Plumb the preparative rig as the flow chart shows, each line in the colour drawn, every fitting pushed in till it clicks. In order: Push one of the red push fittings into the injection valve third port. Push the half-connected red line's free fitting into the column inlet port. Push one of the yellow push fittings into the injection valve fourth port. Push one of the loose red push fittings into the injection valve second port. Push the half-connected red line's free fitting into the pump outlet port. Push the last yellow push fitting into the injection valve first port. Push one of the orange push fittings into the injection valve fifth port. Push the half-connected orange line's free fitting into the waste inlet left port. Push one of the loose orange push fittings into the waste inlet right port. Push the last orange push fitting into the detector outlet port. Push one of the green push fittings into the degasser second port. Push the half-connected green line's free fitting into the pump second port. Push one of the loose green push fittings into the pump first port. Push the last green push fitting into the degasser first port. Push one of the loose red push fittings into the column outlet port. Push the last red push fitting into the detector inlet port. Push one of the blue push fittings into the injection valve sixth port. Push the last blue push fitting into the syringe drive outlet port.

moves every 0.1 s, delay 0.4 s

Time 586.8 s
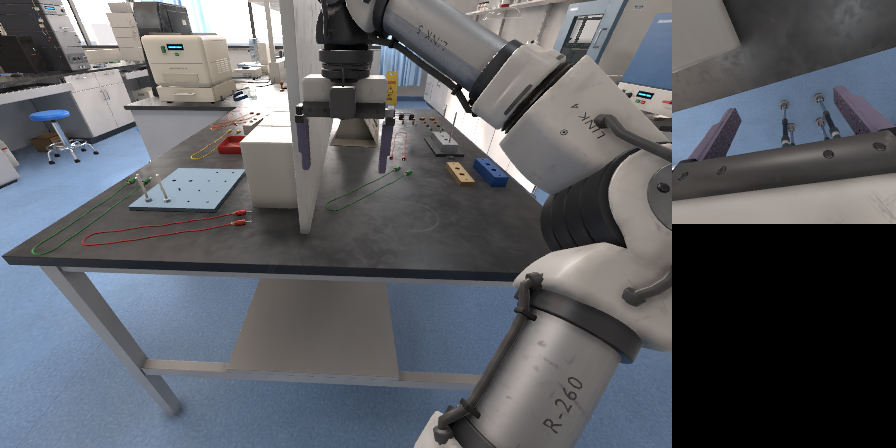C535 R503545353500600500599500489110e557529295 E506535

hold
R500499500
R500496500e500496500
R500491500e500491500
R500487500e500486500
R500484500e500483500
R500480500e500480500
R500475500e499478500
R500473500e498477501
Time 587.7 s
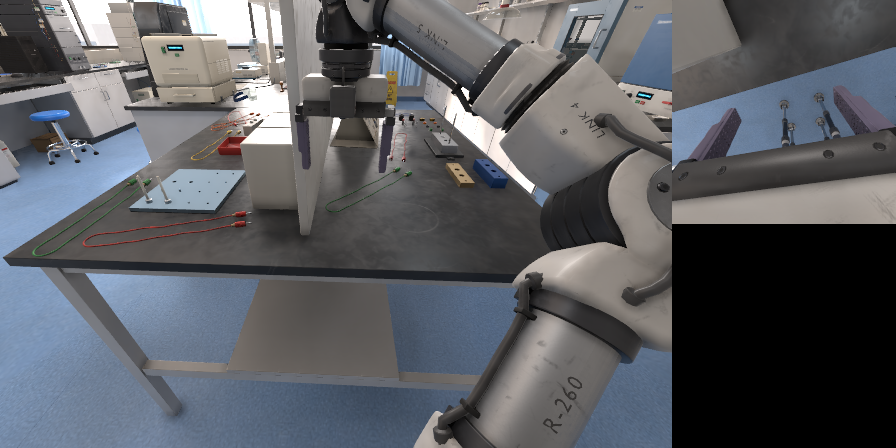C535 R503544353500600500599500489110e557528295 E506535

R500475500e499477500
R500477500e499477500
R500478500e500478500
R500478500e500478500
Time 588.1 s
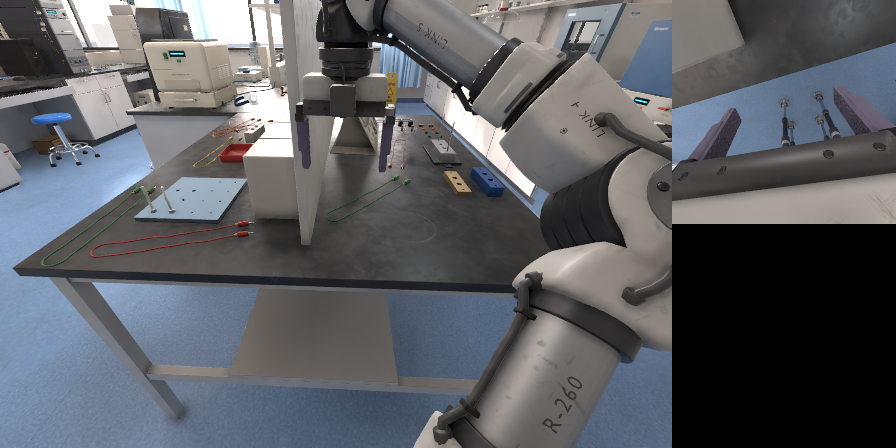C535 R503543354500600500599500489110e556527295 E506535

R500479500e501478500
R500477500e500477500
R500478500e500478500
R500479500e500479500
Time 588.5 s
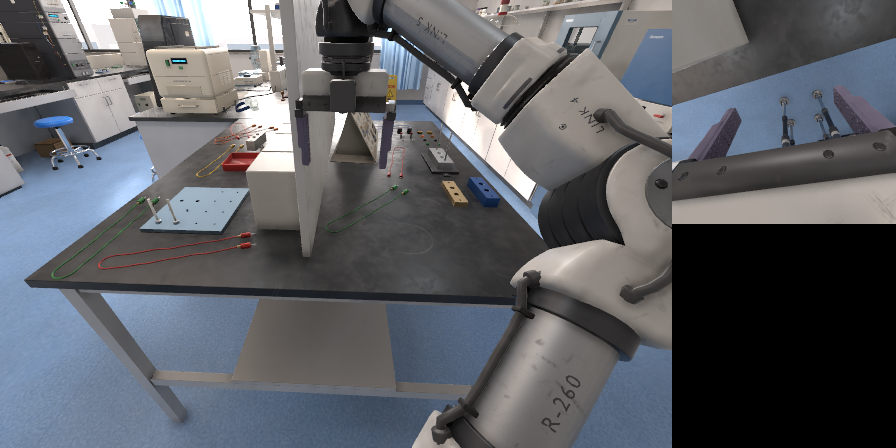C535 R503543353500600500599500489110e556527295 E506535

R500481500e501480500
R500478500e500478500
R500478500e500478500
R500479500e500478500
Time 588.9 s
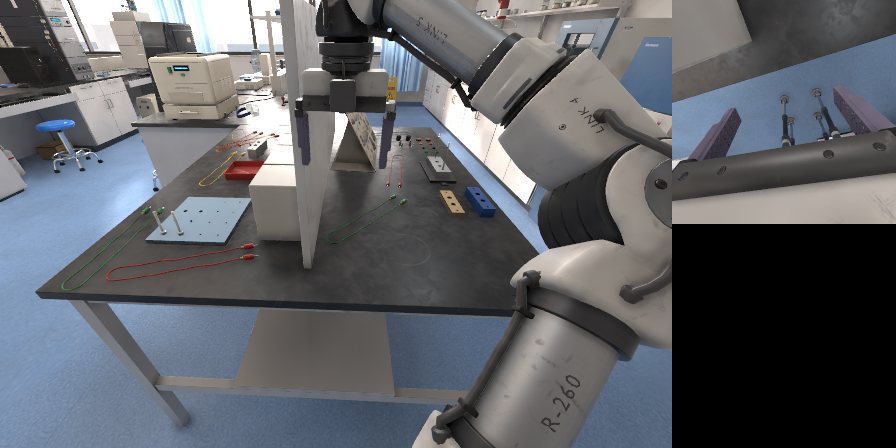C535 R503543353500600500599500489110e556527295 E506535

R500478500e500478500
R500478500e500478500
R500477500e500478500
R500479500e500478500
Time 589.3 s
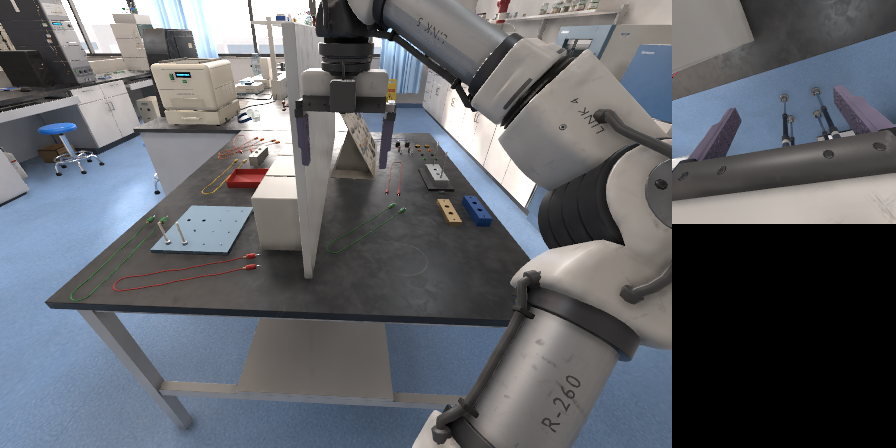C535 R503543353500600500599500489110e556527295 E506535

R500478500e500478500
R500478500e500478500
R500478500e500478500
R500479500e500478500
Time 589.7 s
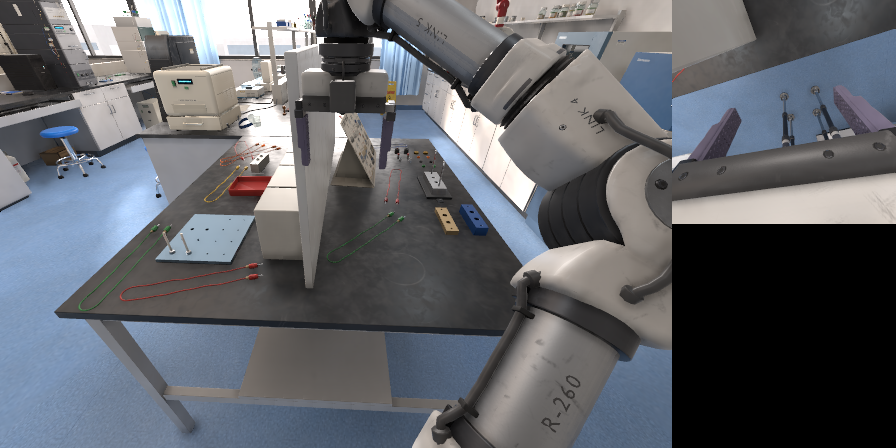C535 R503543354500600500599500489110e556527295 E506535

R500478500e500478500
R500478500e500478500
R500479500e500478500
R500479500e500479500
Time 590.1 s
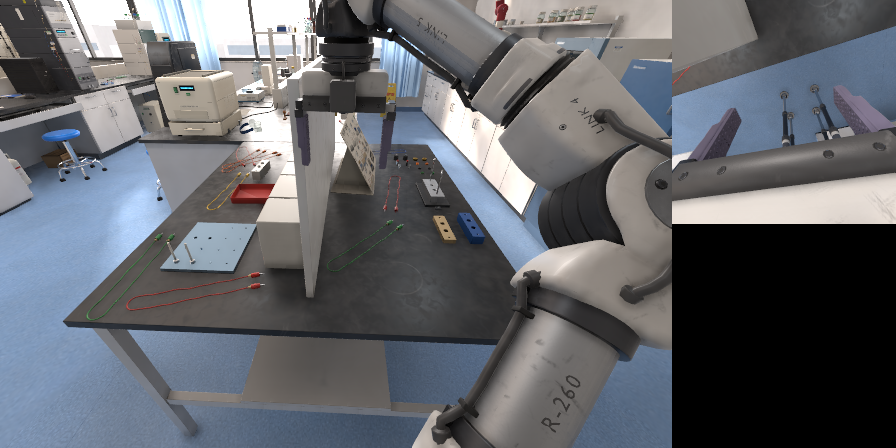C535 R503543353500600500599500489110e556527295 E506535

R500479500e500479500
R500479500e500479500
R500482500e501480500
R500485500e503482500
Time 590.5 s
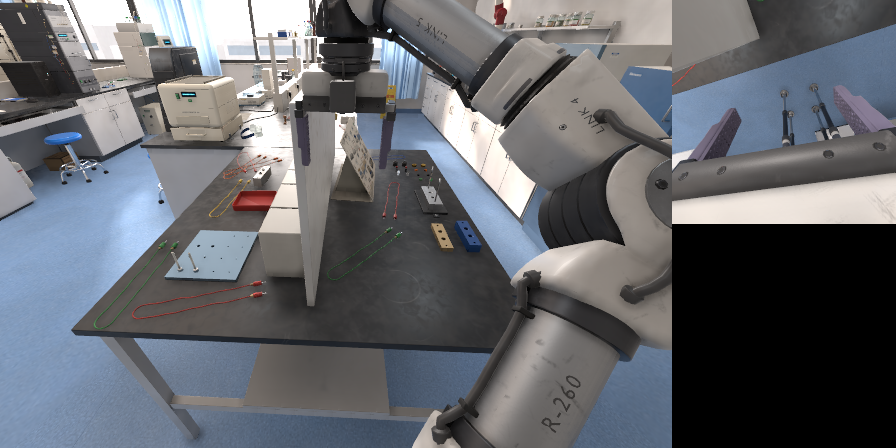C535 R503543354500600500599500489110e556527295 E506535

R500490500e502487500
R500494500e501492500
hold
hold
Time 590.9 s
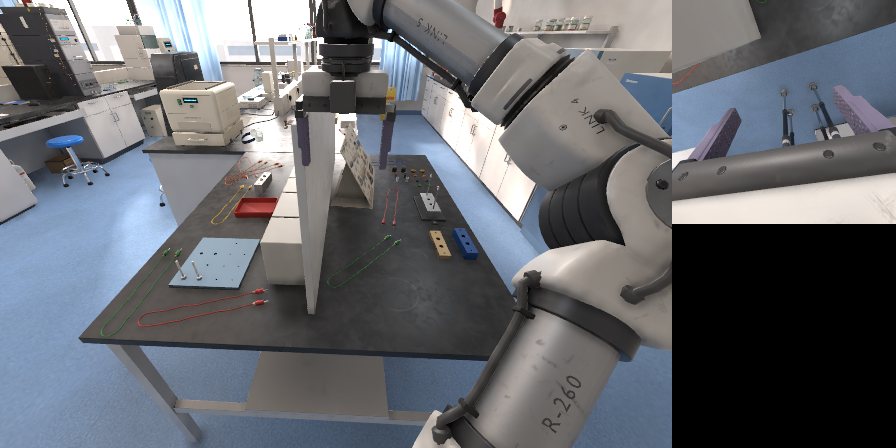C535 R503543353500600500599500489110e557528295 E506535

hold
E506501
E527503
E558507
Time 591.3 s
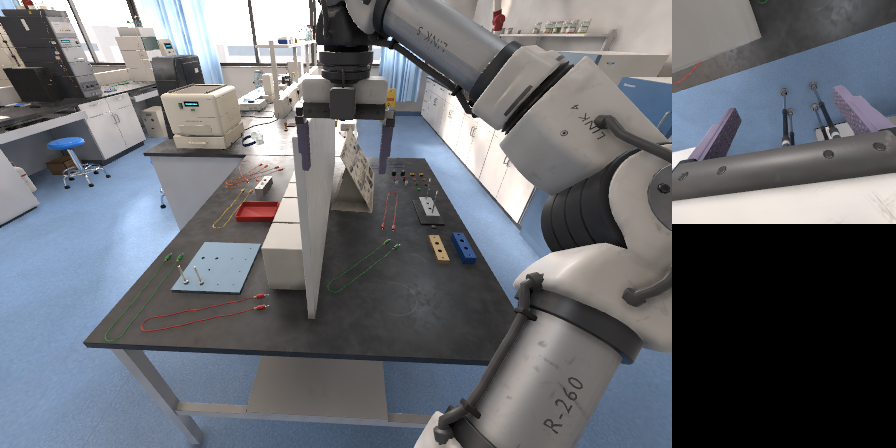C535 R503545353500600500599500489110e557529295 E506535

E593512
E622516
E639518
E641518
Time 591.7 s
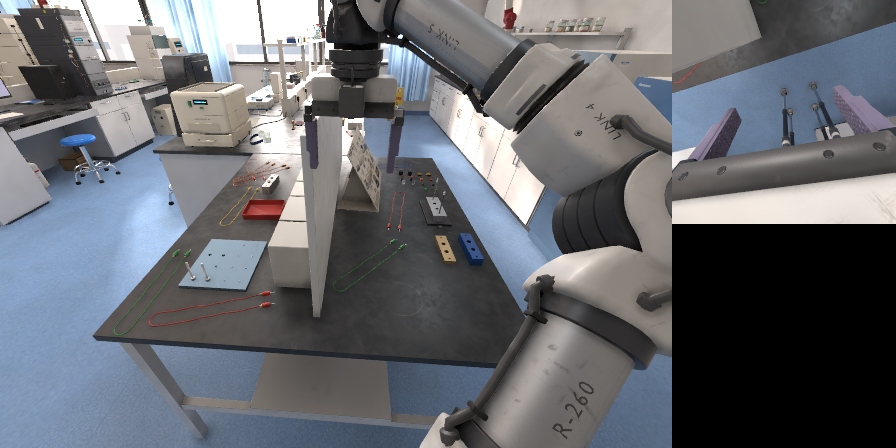C535 R509545353500600500599500484110e560529292 E509535

E628516
E600513
E564508
hold
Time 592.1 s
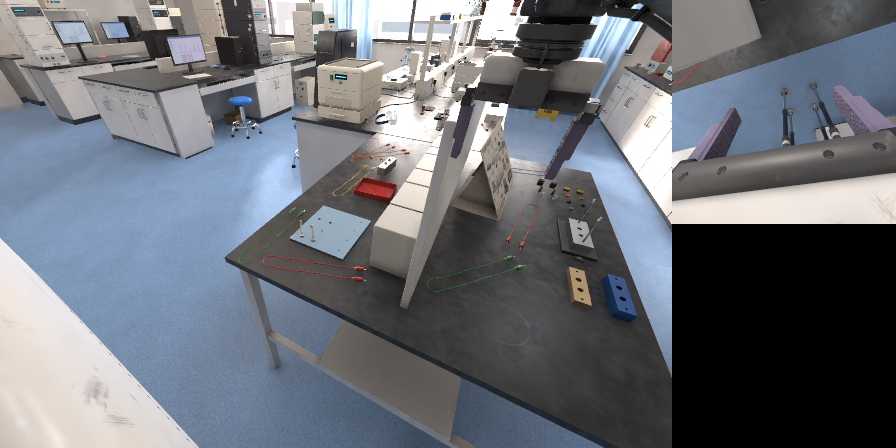C539 R574543330500600500575500434110e584527251 E541539

hold
hold
hold
hold
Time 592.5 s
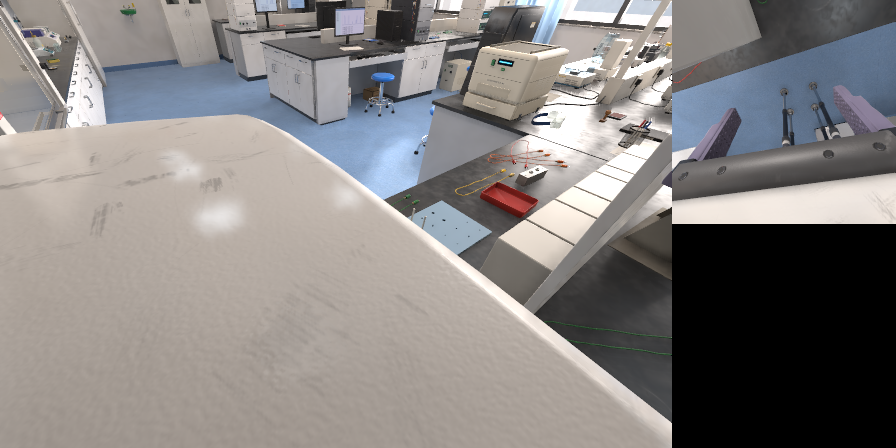C542 R603542300500600500549500413110e587526222 E561542

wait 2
B500501500
B499503499
B499505497
B499507496
B498509496
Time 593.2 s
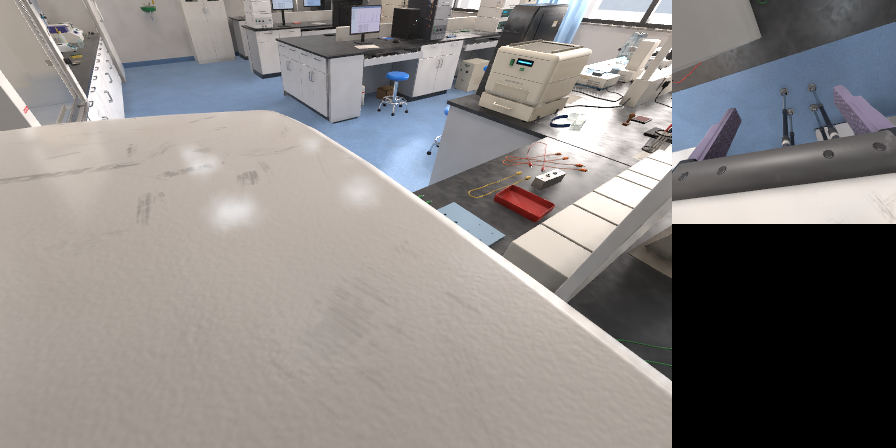C542 R604542298500600500547500412110e586526221 E562542

B498512495
B497514493
B497516492
B497518492
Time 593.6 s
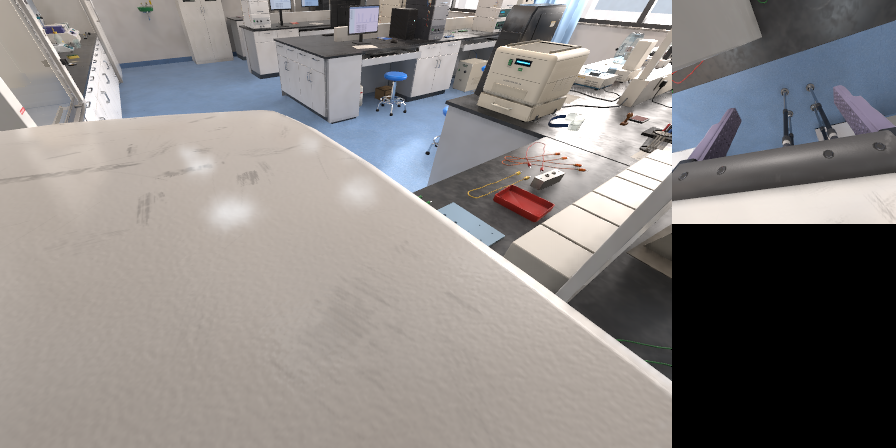C542 R604542298500600500547500412110e587526221 E562542

B497521491
B496523489
B495524488
B495526488
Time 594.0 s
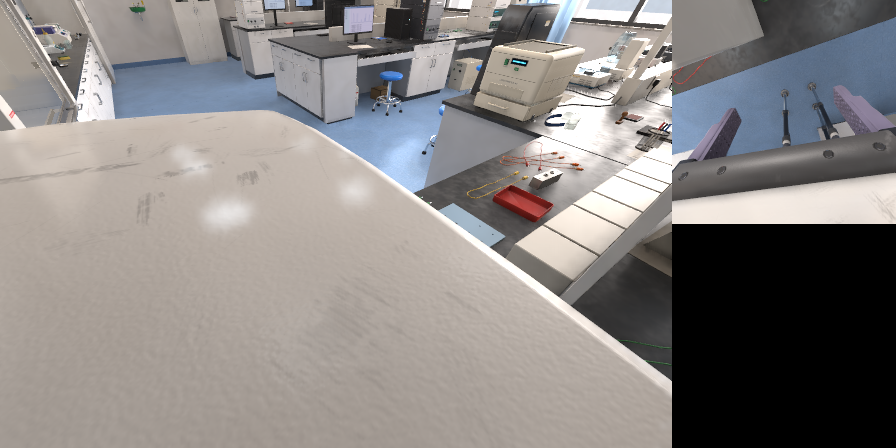C542 R604542298500600500547500412110e586526221 E562542

B495528487
B495530486
B494532485
B494533484
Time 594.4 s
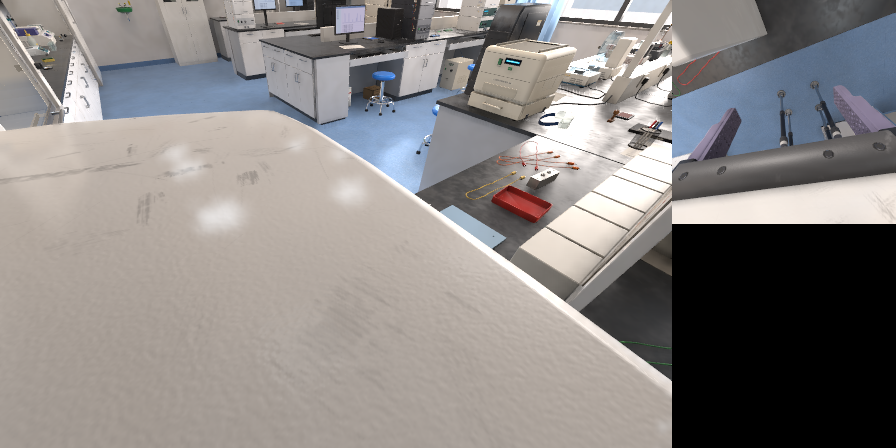C542 R604542298500600500547500412110e586526221 E562542

B494535483
B494537483
B493539482
B493540482
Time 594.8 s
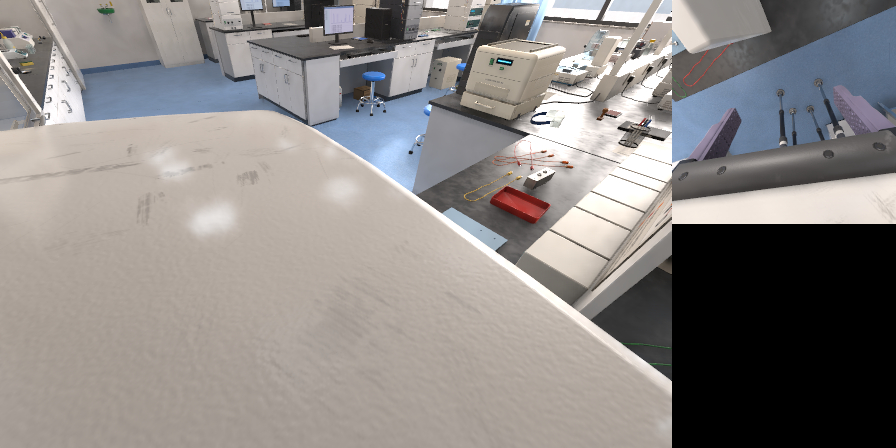C542 R604542298500600500547500412110e586526221 E562542

B492541481
B492542480
B492543479
B493544479
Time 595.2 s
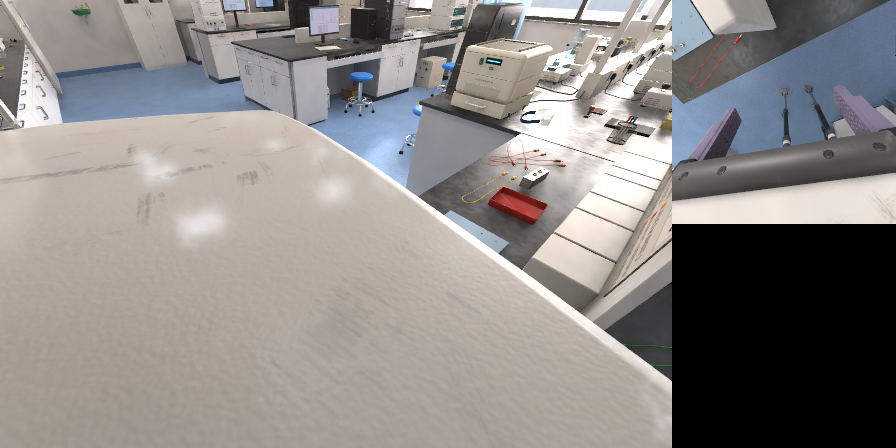C542 R604542298500600500547500412110e587526221 E562542

B493545479
B492546479
B492547478
B492548477
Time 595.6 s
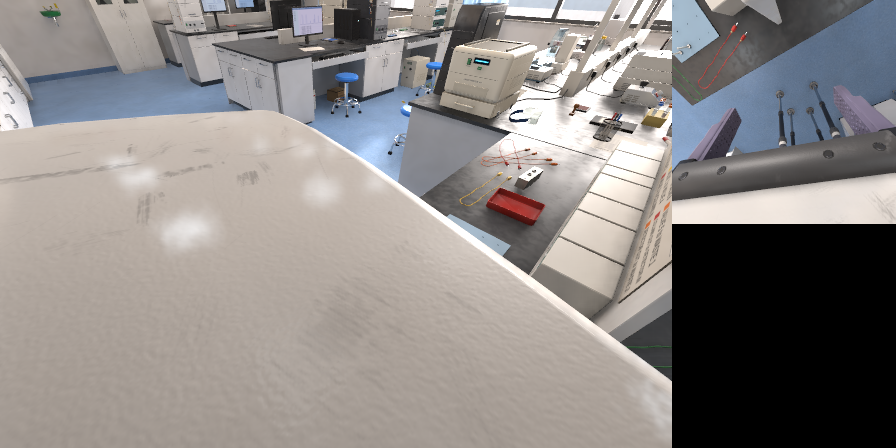C542 R604542298500600500547500412110e587526221 E562542

B492548477
B491549477
B491549477
B491550477
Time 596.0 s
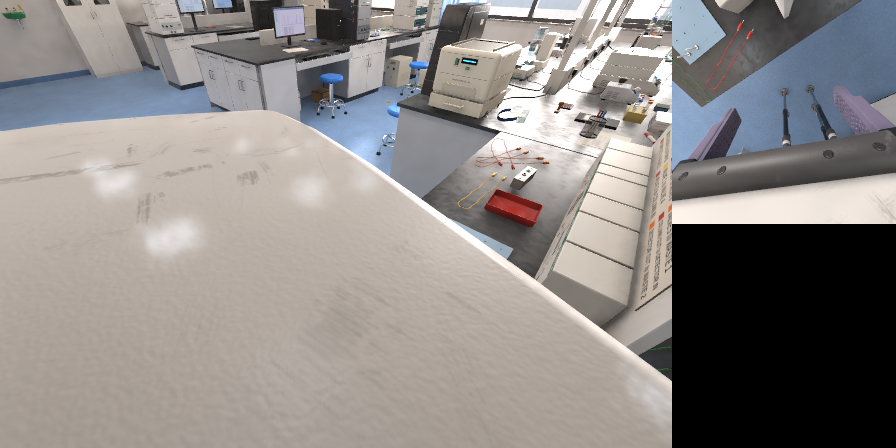C542 R604542298500600500547500412110e587526221 E562542

B492549477
B492550477
B492550477
B491550477
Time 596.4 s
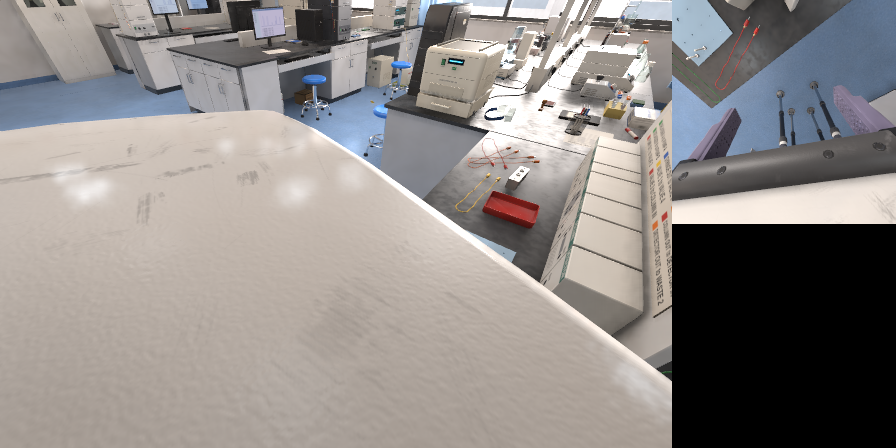C542 R604542298500600500547500412110e587526221 E562542

B491549477
B491548477
B492548477
B492548477
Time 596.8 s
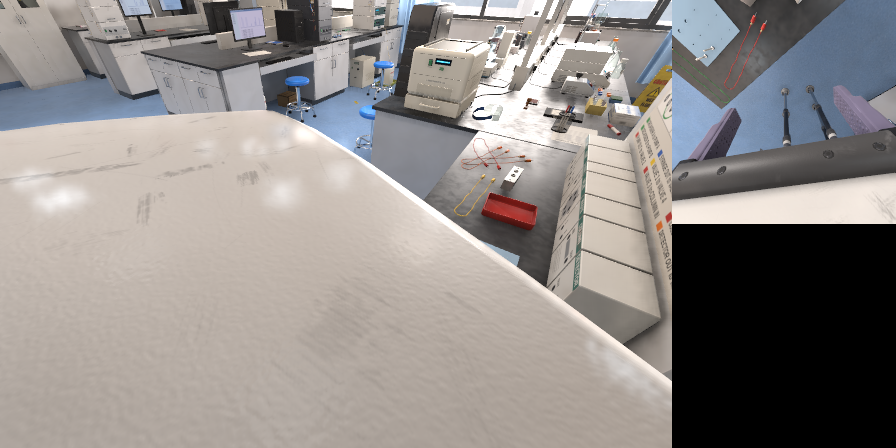C542 R604542298500600500547500412110e587526221 E562542

B492548478
B492547478
B492546479
B492544479
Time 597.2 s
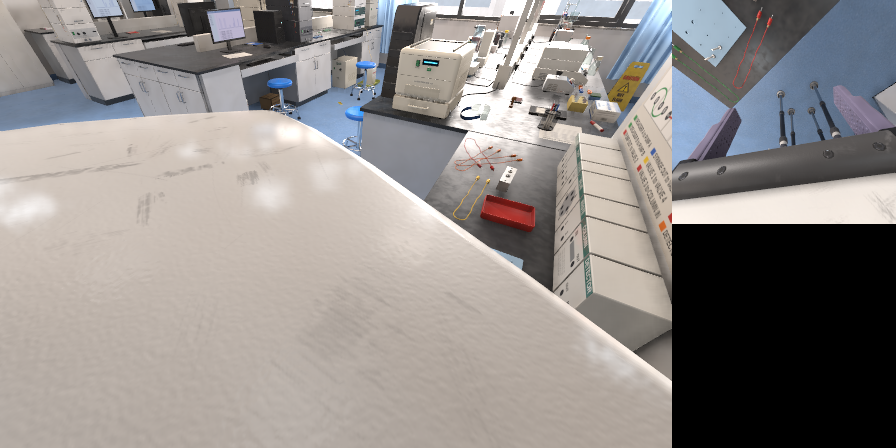C542 R604542298500600500547500412110e586526221 E562542

B492543479
B493542480
B493542481
B493540481
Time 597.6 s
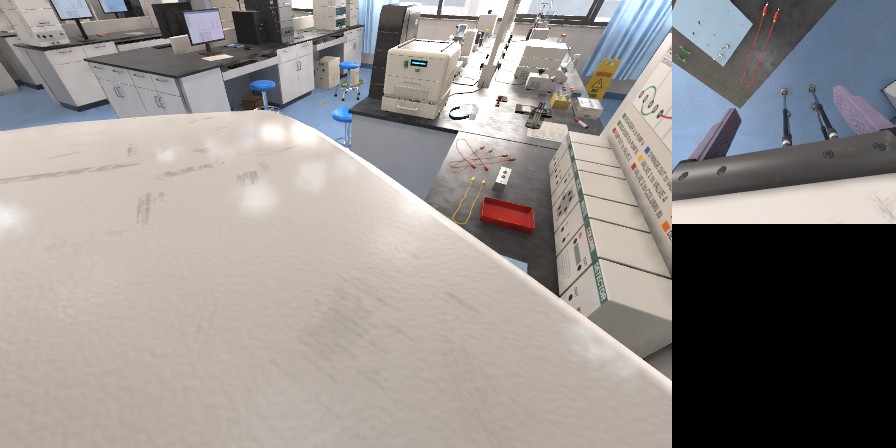C542 R604542298500600500547500412110e586526221 E562542

B493539481
B494537482
B494536484
B494534484
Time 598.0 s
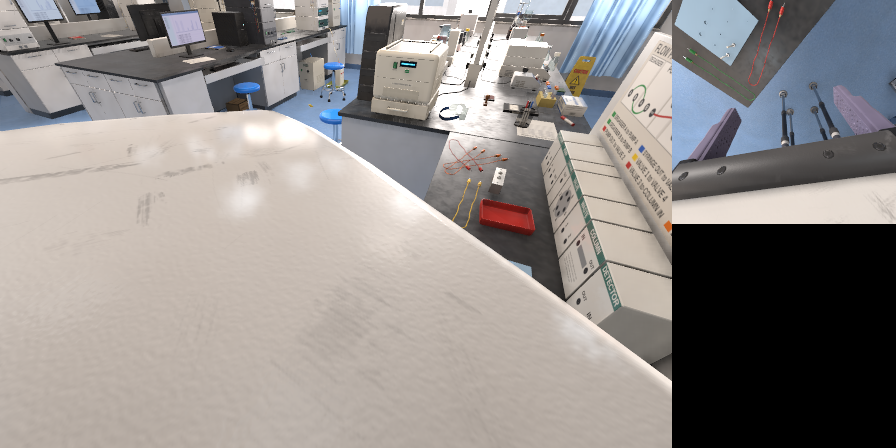C542 R604542298500600500547500412110e586526220 E562542

B494532485
B494531485
B495529487
B495527487
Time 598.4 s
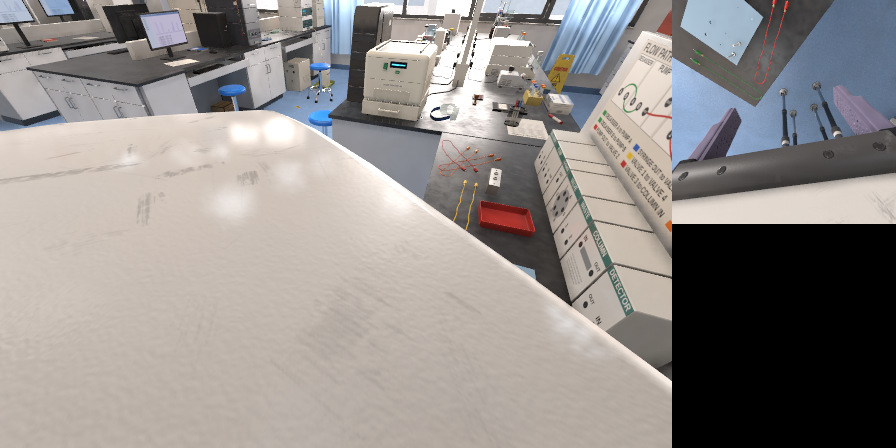C542 R604542298500600500547500412110e586526220 E562542

B495525489
B495523489
B496521490
B497519491
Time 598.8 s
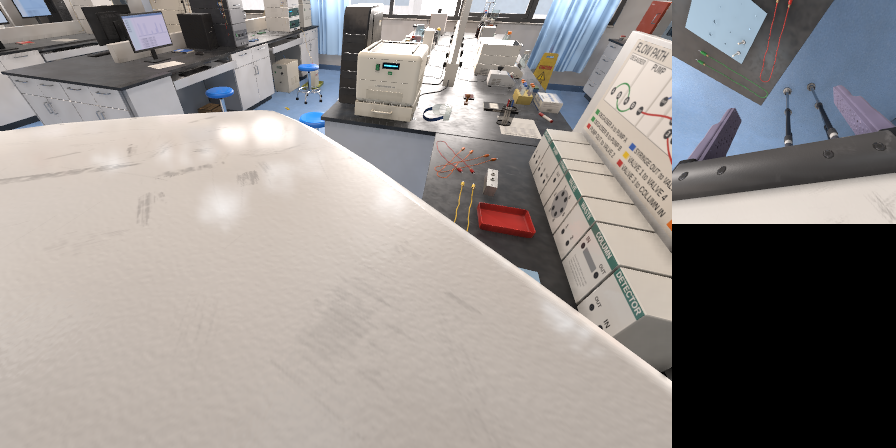C542 R604542298500600500547500412110e587526220 E562542

B497517492
B497515493
B498512494
B498510495
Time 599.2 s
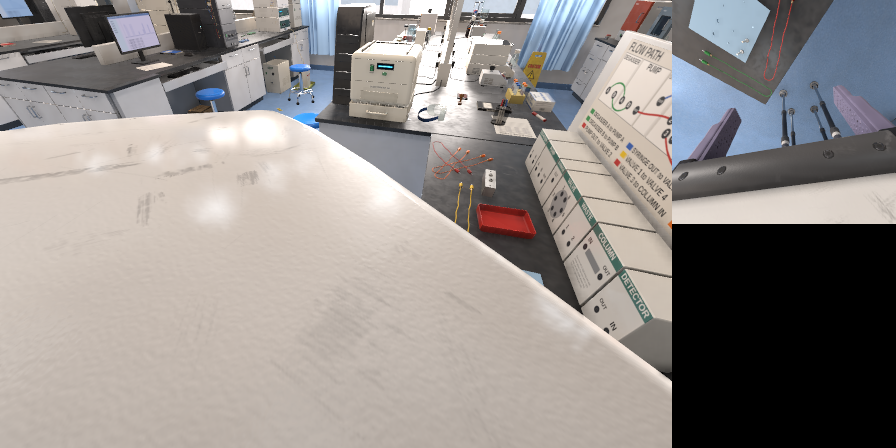C542 R604542298500600500547500412110e587526221 E562542

B499508496
B499506497
hold
B499502500
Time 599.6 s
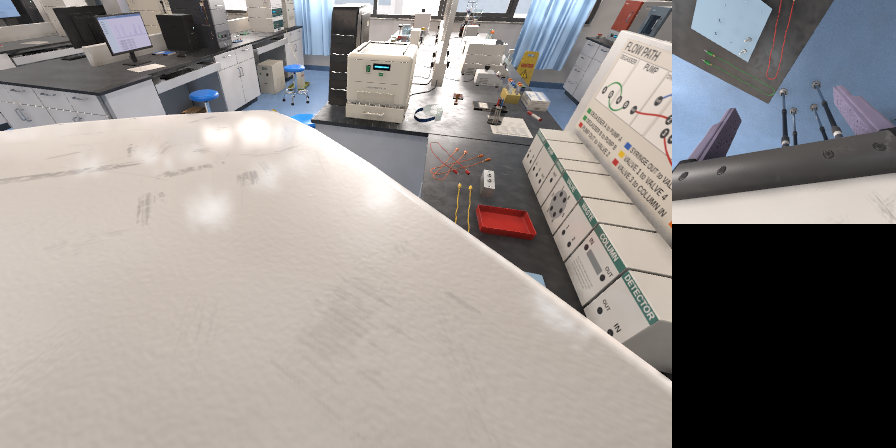C542 R604542298500600500547500412110e587526221 E562542

B500503500
B500507500
B500512500
B500517500
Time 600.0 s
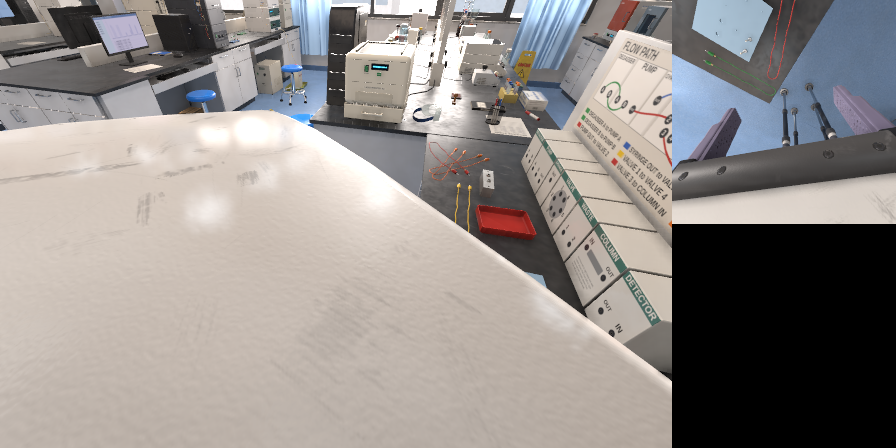C542 R604542298500600500547500412110e586526221 E562542

B500522500
B500526500
B500530500
B500534500
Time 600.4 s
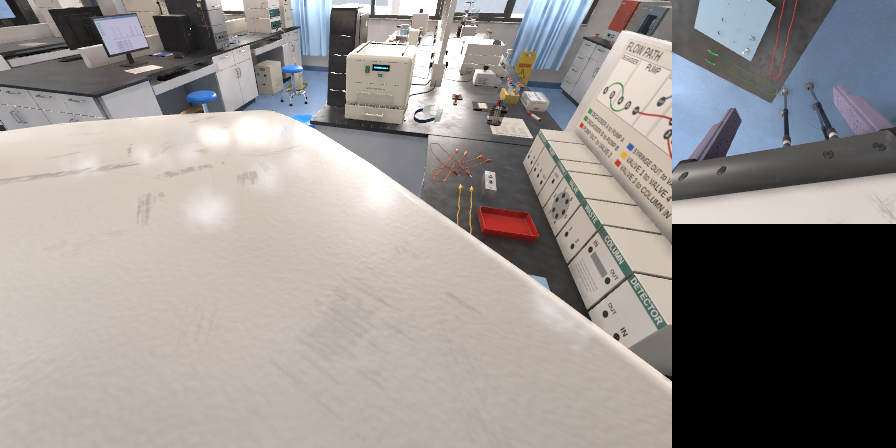C542 R604542298500600500547500412110e586526221 E562542

B500537500
B500540500
B500542500
B500544500
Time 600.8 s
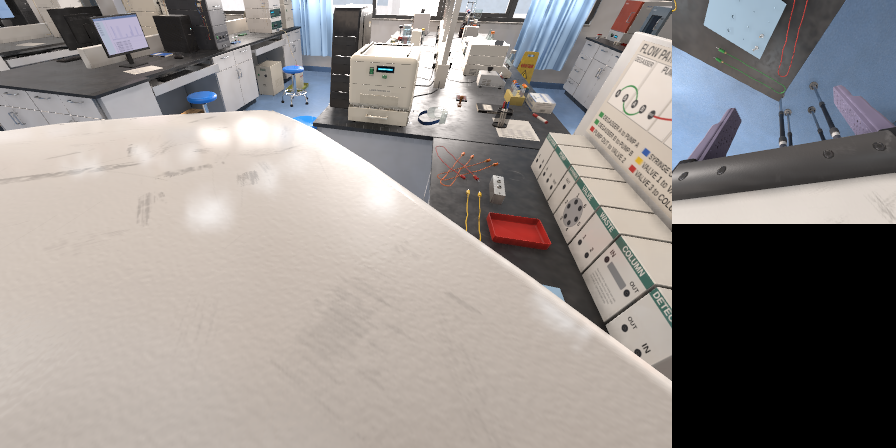C542 R604542298500600500547500412110e586526221 E562542

B500545500
B500546500
B500546500
B500546500
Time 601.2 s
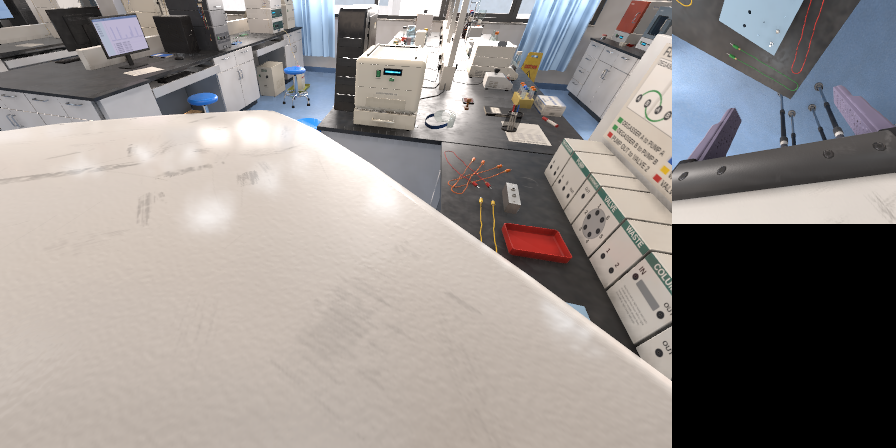C542 R604542298500600500547500412110e586526221 E562542

B500545500
B500544500
B500542500
B500540500
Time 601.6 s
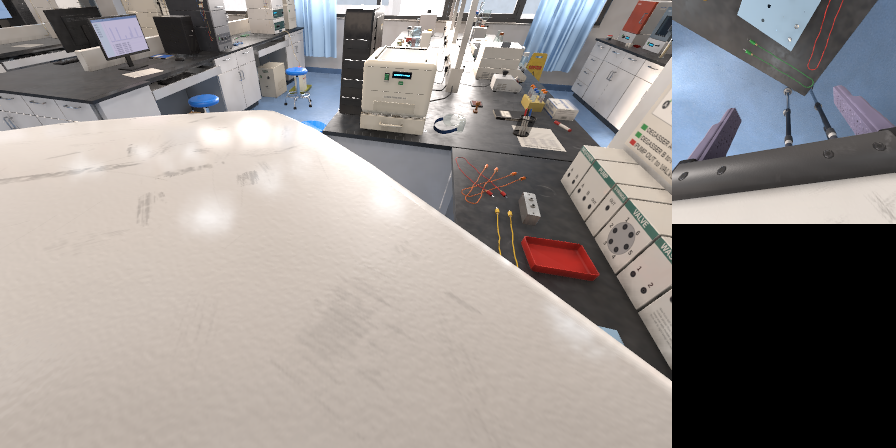C542 R604542298500600500547500412110e586526221 E562542

B500537500
B500533499
B500530499
B500526500
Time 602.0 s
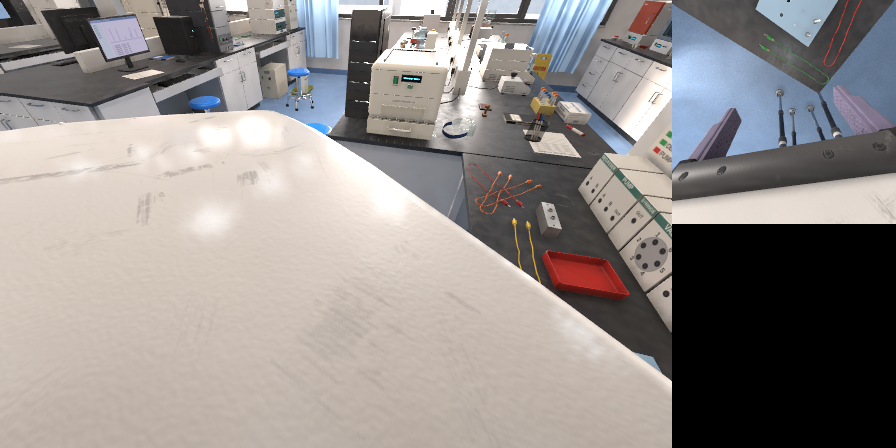C542 R604542298500600500547500412110e586526221 E562542

B500522501
B500517500
B500512500
B500507500
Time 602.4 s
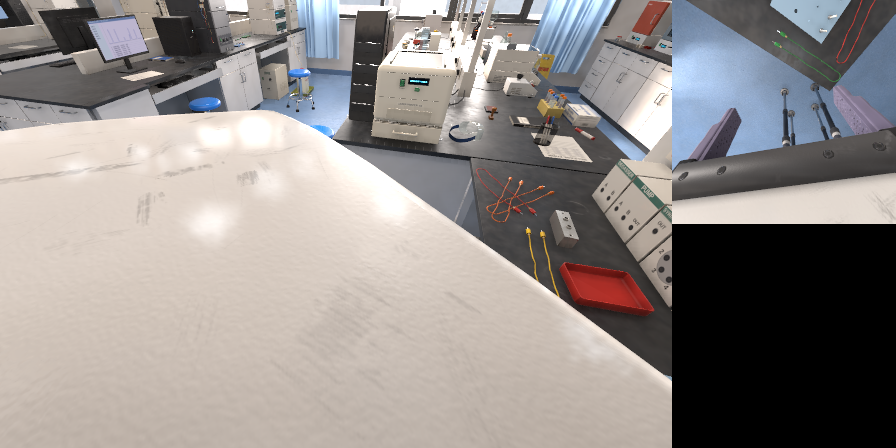C542 R604542298500600500547500412110e586526221 E562542

hold
B501502499
B502503498
B503506496
